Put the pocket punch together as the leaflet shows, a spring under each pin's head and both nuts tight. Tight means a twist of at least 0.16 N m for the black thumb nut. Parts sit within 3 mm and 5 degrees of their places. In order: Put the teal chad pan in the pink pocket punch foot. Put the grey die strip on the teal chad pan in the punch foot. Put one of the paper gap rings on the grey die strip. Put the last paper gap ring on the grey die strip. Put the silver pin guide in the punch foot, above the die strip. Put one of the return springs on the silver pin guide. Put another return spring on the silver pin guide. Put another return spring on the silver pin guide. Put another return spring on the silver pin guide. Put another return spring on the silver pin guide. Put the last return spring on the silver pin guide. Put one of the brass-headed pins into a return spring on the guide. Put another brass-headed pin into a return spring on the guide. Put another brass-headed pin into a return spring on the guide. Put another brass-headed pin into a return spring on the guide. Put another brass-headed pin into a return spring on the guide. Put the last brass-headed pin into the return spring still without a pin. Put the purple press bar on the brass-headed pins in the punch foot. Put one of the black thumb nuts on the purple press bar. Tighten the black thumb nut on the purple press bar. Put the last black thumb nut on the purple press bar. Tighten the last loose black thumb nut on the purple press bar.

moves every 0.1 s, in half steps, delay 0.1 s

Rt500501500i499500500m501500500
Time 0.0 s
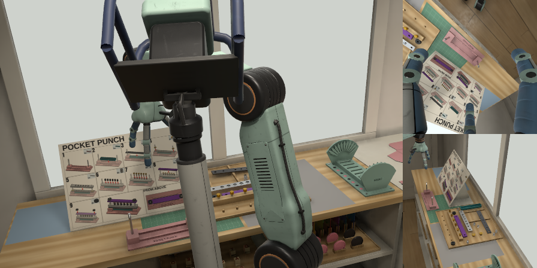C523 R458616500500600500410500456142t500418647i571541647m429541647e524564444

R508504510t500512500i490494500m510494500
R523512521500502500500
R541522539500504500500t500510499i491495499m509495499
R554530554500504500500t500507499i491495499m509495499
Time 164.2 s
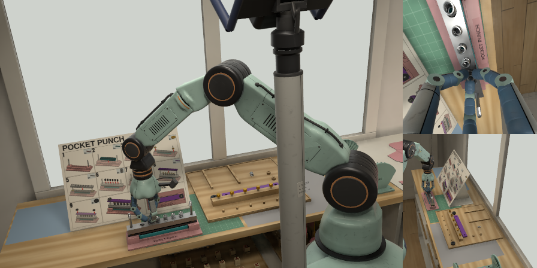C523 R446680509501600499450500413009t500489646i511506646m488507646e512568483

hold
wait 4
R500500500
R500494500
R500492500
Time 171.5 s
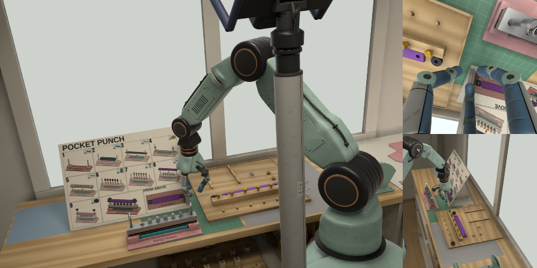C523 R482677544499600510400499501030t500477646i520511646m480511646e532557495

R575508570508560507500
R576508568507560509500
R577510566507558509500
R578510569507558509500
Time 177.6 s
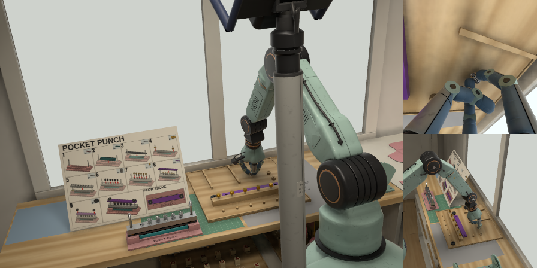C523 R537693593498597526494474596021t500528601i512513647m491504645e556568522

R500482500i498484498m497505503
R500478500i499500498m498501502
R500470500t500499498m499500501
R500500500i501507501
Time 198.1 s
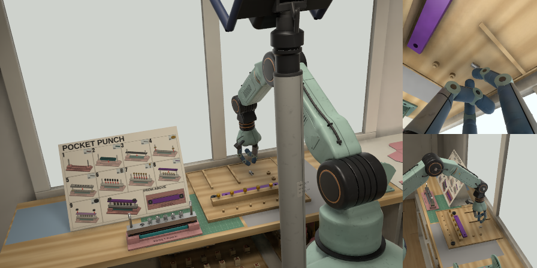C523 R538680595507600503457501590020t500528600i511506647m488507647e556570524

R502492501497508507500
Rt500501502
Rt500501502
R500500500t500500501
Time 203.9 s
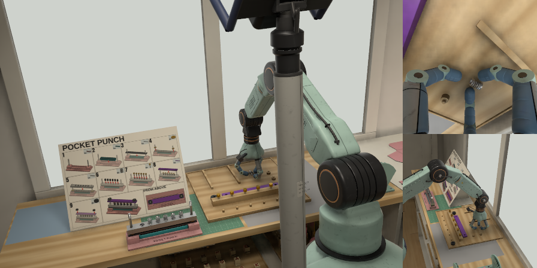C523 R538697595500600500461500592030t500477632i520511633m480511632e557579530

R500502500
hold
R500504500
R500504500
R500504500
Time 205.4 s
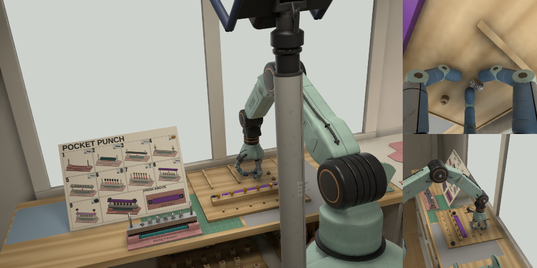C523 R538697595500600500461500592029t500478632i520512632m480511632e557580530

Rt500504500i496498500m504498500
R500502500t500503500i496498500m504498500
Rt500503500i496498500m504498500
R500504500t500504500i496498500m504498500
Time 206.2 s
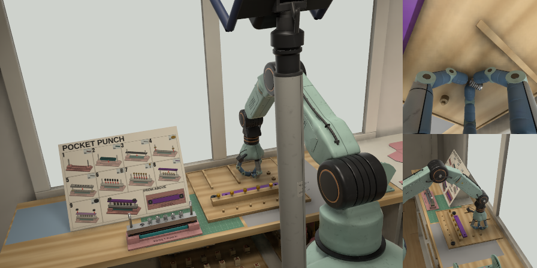C523 R538697596500600500461500592012t500488632i513507633m487507633e557580530

Rt500504500
Rt500504500
Rt500500501
Rt500500499i497498498m503498498
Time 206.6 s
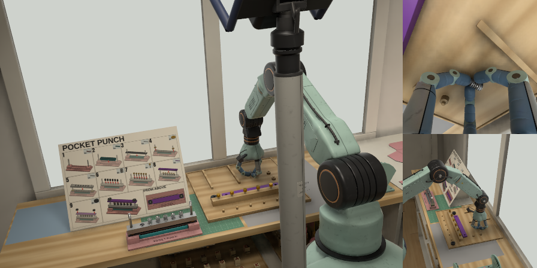C523 R538697596500600500461500592010t500493632i514508632m486508632e557580530

Rt500500499i496498498m504498498
Rt500502499i495498498m505498498
hold
hold
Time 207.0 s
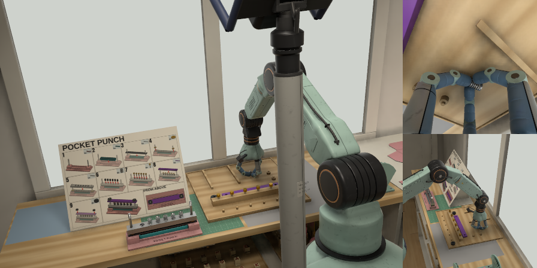C523 R538698596500600500461500592007t500494631i513507631m487507631e556580531

hold
R500498500
R501494498500502500500
R501482498498506504500
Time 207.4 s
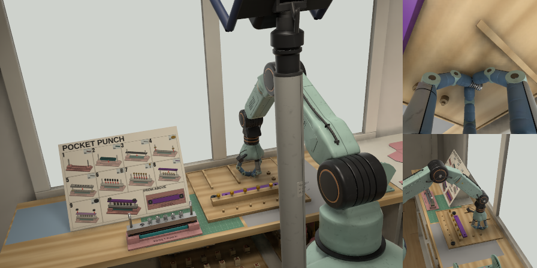C523 R538697596500600500461500592006t500495631i513506632m487506632e557580530

R500470500496514509500
R501474503491530518500
R501482503484544528500
R501486503481550531500
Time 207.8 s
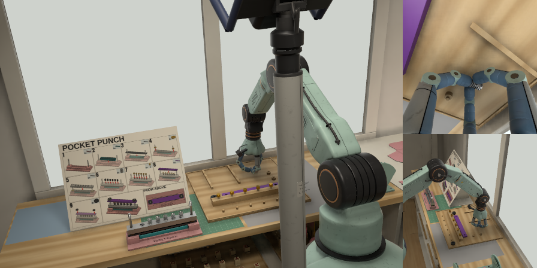C523 R538692595493600497473501596006t500495631i513506632m487506632e559578530

R501486503476550531500t500500499
R499488502473548530500
R498488504469548528500
R497488503467546528500
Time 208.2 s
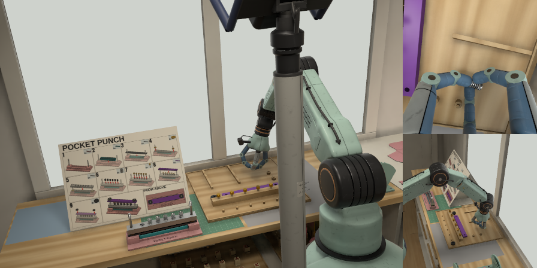C523 R537689595468594488509516598006t500494631i513506632m487506632e567580533

R495490502463546526500
R492490503462544525500
R490494503460540525500
R491500501455538525500
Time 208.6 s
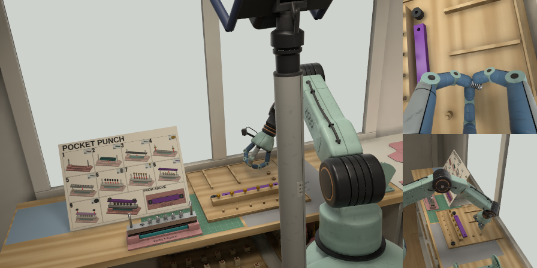C523 R535686596445581480535544583007t500494631i513506632m487506632e574586537

R493508501454536522500
R493514501450534521500
R497518501449532520500
R500520500449528520500
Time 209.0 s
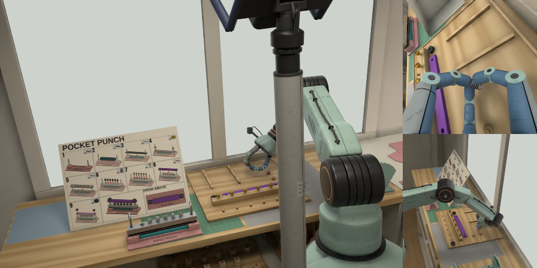C523 R533687596426561473544575549007t500494631i513506632m487506632e579599542

R503518499449524518500
R503512499469514513500
R500506500489504506500
Rt500500501
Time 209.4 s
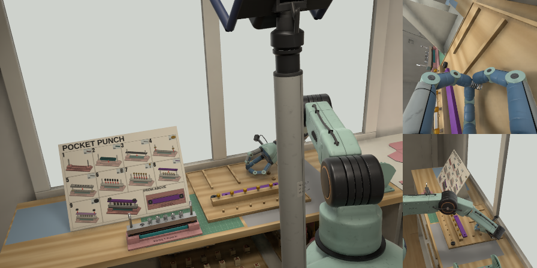C523 R533690596414541469539591514007t500494631i513506632m487506632e583613544

hold
R500500500t500501499i497499498
Rt500501499
hold
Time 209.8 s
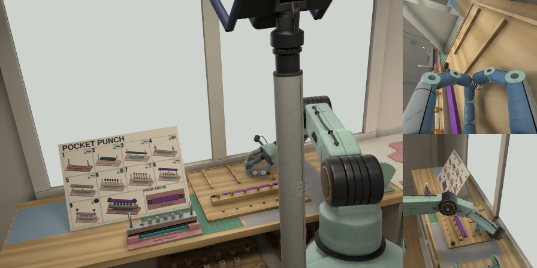C523 R532690596414541469538591513007t500494631i513506632m487506632e583614545

R498506499
R496512498
R498510499
R500506500
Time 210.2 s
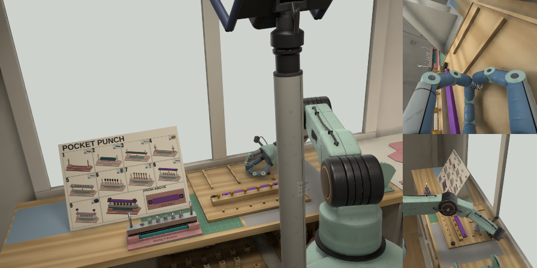C523 R532691596414541469538591513006t500494631i513506631m488506632e583615545

R500504500
R500504500
hold
hold
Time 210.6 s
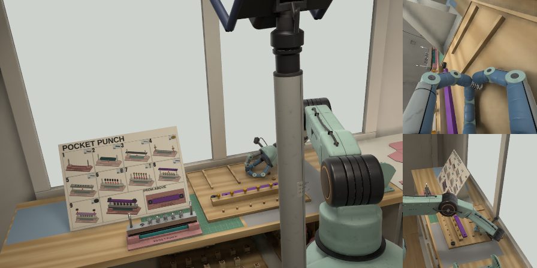C523 R532692596414541469538591514006t500494631i513506631m488506632e583616545

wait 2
R500502500
R500504500
R500504500
hold
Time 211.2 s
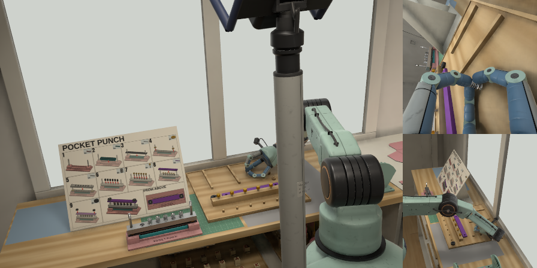C523 R532693596414541469538591514006t500494631i513506631m488506632e583617545

R502502501
R504502502
R504502502
R504502502
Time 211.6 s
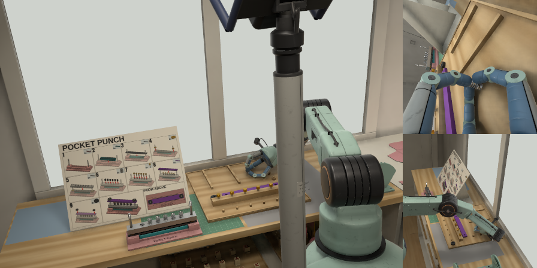C523 R533693596414541469538591514006t500494631i513505631m488506632e583617545

R506502502
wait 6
Ri498500499m502500499
Rt500501500i499500500m501500500
Rt500498500i502501500m498501500
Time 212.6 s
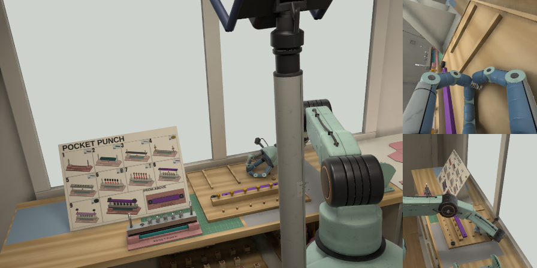C523 R533693596414541469538591514006t500494631i513505631m488505632e583617545

Rt500495500i504503500m496503500
Rt500487500i508506500m493505500
Rt500488501i508507501m492507501
Ri508508502m492508502
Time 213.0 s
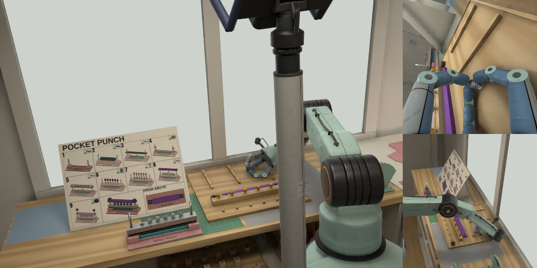C523 R533693596414541469538591514014t500488632i516506630m485506631e583617545

Ri507508503m493508502
Ri505508503
Ri504508503m496507502
Ri504509502m497507502
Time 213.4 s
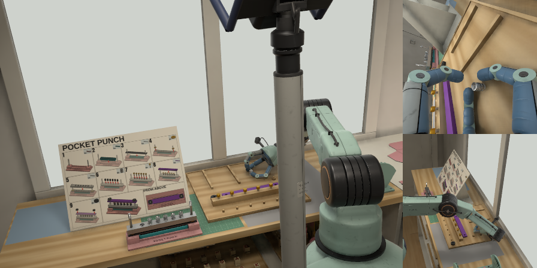C523 R533692596414541469538591514028t500480632i521509631m479509631e583617545

Ri504509502m497508502
hold
Ri503509503m497508503
R502508501
Ri503509503m498508503
hold
Ri502509502
hold
R502504501i501509502m499508502
R502496501
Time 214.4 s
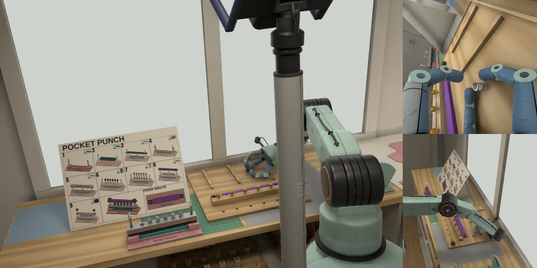C523 R533692596414541469539591514030t500480632i522511633m479511633e583616545

R502482501
R502468501i500506501m499504501
R500462500500502496500i498498499m502496499
R497464501501502487500i495492498m504492498
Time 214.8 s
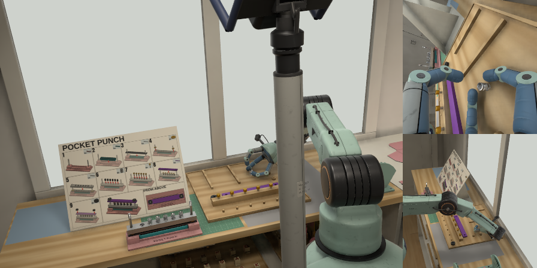C523 R533688596414541469538591514036t500480632i523520635m478518635e583613544

R498474499500502478500i495491498
R498484499502504468500m503496499
R498486499502508464500
R499486497502508462500
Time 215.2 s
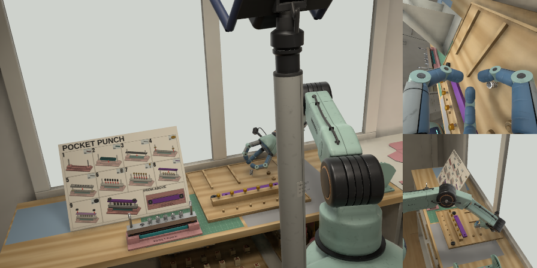C523 R533682596421554471552584513026t500480632i518511633m482511633e581600542

R501488498504508463500
R500488500504508463500
R502488501505510461500
R502490501507510462500
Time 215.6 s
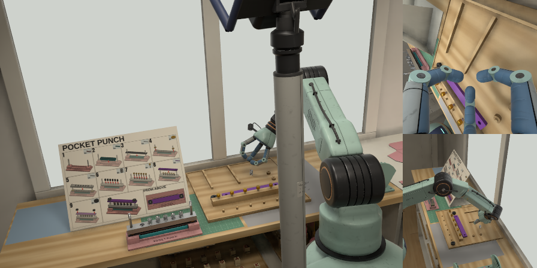C523 R534680596437574478574566510024t500480632i517510633m483510633e576587537

R502490501506510464500
R500490500506510464500
R500490500506512464500
R502492501508512464500
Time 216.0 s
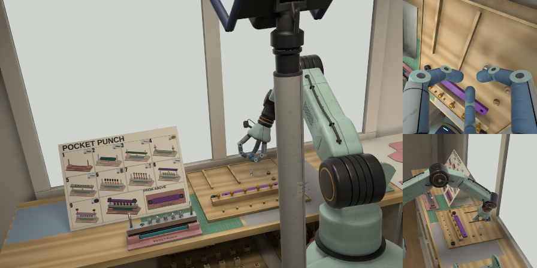C523 R535678597458590485590543506024t500480632i517510633m483510633e569577532

R502492501510512465500
R502494501510512465500
R504494502510512465500
R504496502510512465500
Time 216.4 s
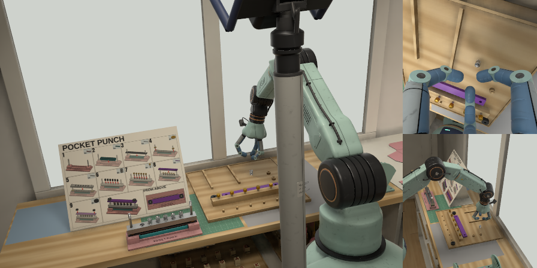C523 R536677597482598494598518499024t500480632i517510633m483510633e563572527

R502496501508508475500
R500498500505504489500
hold
hold
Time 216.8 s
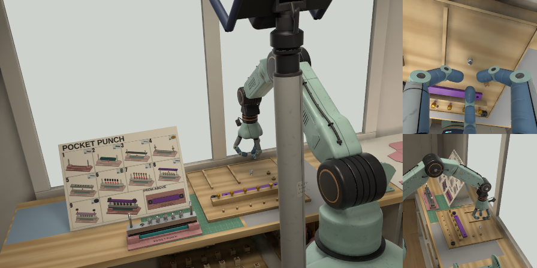C523 R537676598500600500600500492024t500480632i517510633m483510633e558570525

hold
Rt500496504i503502504m496502504
Rt500481513i517509513m483509513
Rt500461516i536521516m464521516
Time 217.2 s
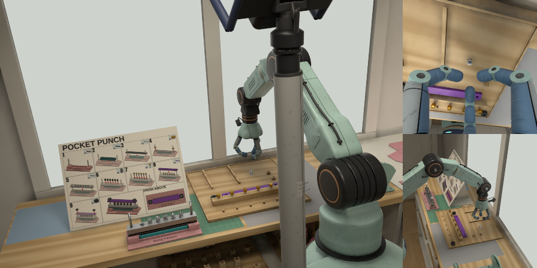C523 R537676598500600501600500492029t500477635i519512635m480512635e558570525

Rt500448509i544525509m456525509
Rt500460501i536521500m464521500
Rt500477497
Ri509505498
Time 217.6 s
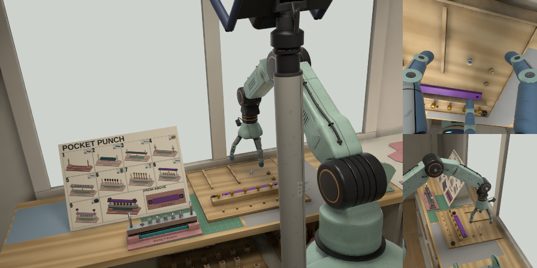C523 R537676598500600501600500493137t500423648i566538648m434538648e558570525

hold
Rt500502500i498499500m502499500
Rt500515500i489494500m511494500
Rt500513500i490494500
Rt500510499i491494499m510494499
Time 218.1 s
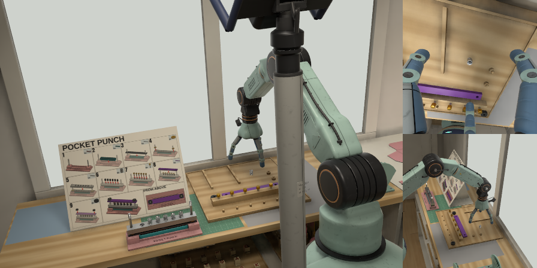C523 R537676598500600500600500493137t500424647i566538647m434538647e558570525

Rt500505500i491494500m510494500
Rt500504500i490494500m510494500
Rt500505500i489494500m511494500
Rt500506500i490494500m510494500
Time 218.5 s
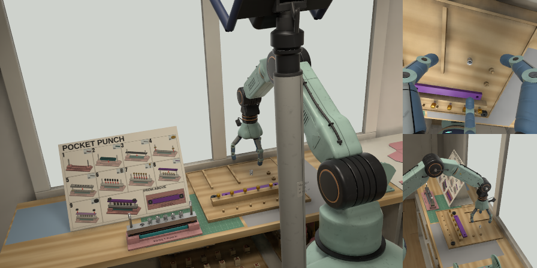C523 R537676598500600500600500493109t500435647i554531647m448530647e558570525

Rt500508500i490494500m510494500
Rt500509500i490494500m510494500
Rt500509500i490494500m510494500
Rt500509500i489494500m510494500
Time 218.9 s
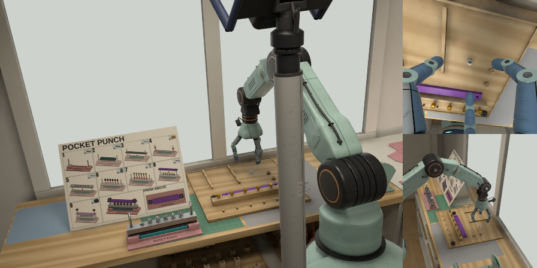C523 R537676598500600500600500493083t500444647i541523647m460523647e558570525

Rt500508500i489494500m510494500
Rt500511500i489494500m510494500
Rt500512500i489494500m510494500
Rt500513500i489494500m510494500
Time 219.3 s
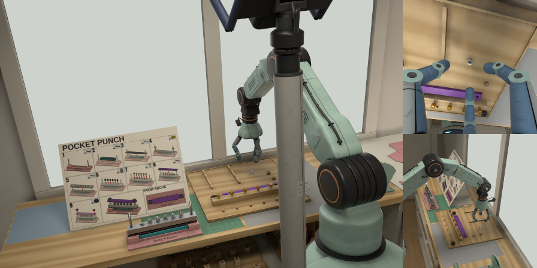C523 R537676598500600500600500493057t500456647i528516647m472516647e558570525

Rt500513500i490494500m510494500
Rt500513500i495497500m505497500
Rt500513500i496498500m504498500
Rt500505498i492496497m507496497
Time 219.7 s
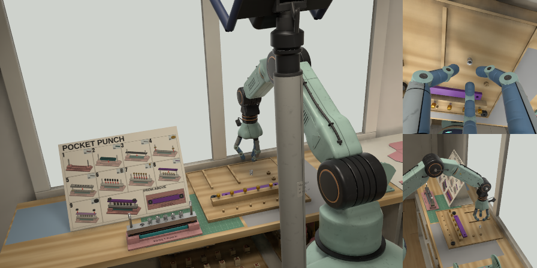C523 R537676598500600500600500493028t500473647i517510647m483510647e558570525

Rt500501500i499499500m501499500
Rt500506498i495497497m505497497
Rt500514495i488493493m513493493
Rt500501500i502501501m499501501
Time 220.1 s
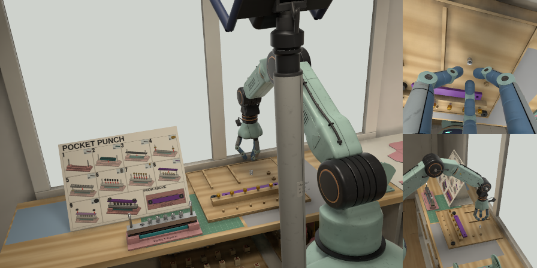C523 R537676598500600500600500493017t500480646i513507646m487507645e558570525

Rt500497502m494504503
Ri508505504
hold
hold
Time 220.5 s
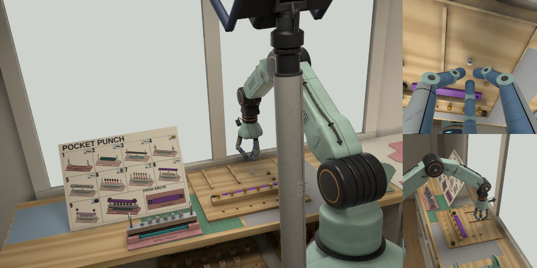C523 R537676598500600500600500493017t500483646i514508646m486508646e558570525

R500486500
R500480500
R501512498
R501552498498498499500
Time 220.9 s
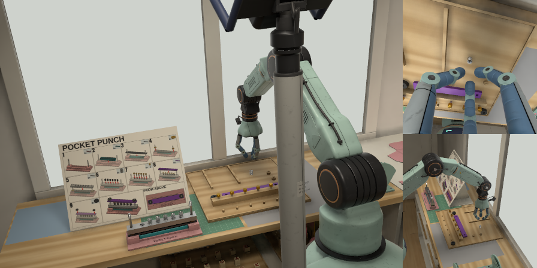C523 R537674598500600501600500493019t500482647i515509647m485509646e558569524

R500560500
R498544499
R499524497
hold
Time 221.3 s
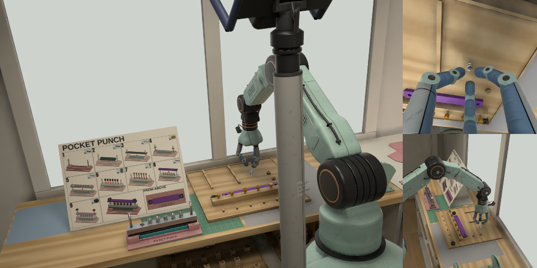C523 R537684597500600499600500493019t500482647i515509647m485509646e557575527

hold
hold
R501510503
R500528504
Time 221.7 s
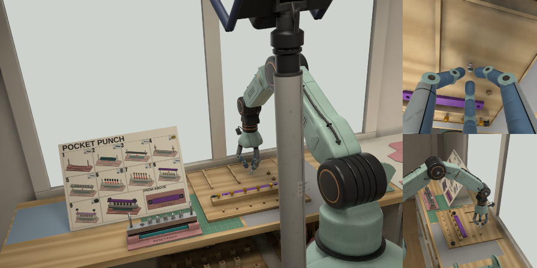C523 R537685597500600500600500493019t500482647i515509647m485509646e557575528

R500534504501500503500
R499526502
R500514500500500500500
hold
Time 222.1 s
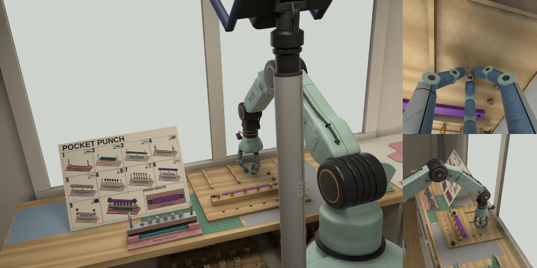C523 R537692598499600500600501493019t500482647i515509647m485509646e557578530

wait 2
Rt500505500i495497500m503498500
hold
Rt500505500i495497500m503498500
Rt500505500i495497499m504498500
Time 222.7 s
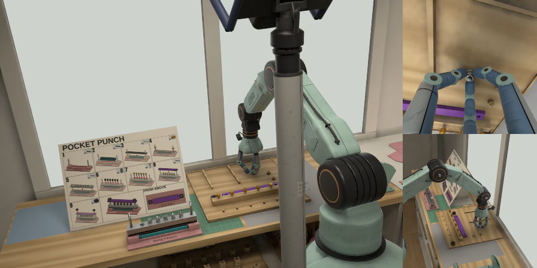C523 R537692598499600500600501494013t500486647i512507647m487508646e557579530

Rt500501499i498499498m501499499
Rt500504498i494496496m505497497
Rt500506496i491495495m508495495
hold
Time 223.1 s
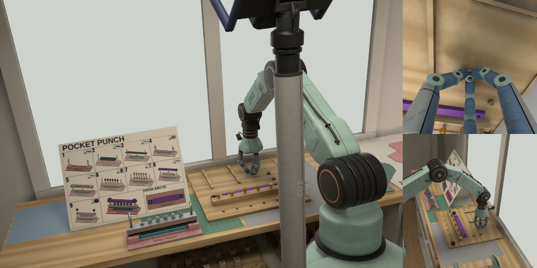C523 R537692598499600500600501493010t500487647i511506646m488507646e557579530

hold
Ri493497496
hold
hold
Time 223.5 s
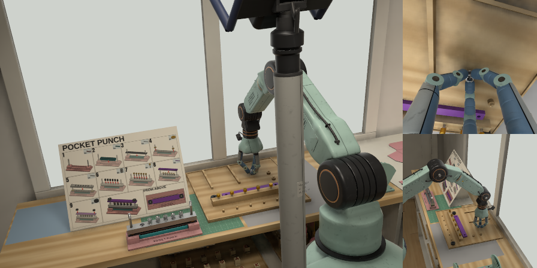C523 R537692598499600500600501493009t500488646i510505646m488507646e557579530

R498476499
R494452493
R475442472500502500500
R451444450
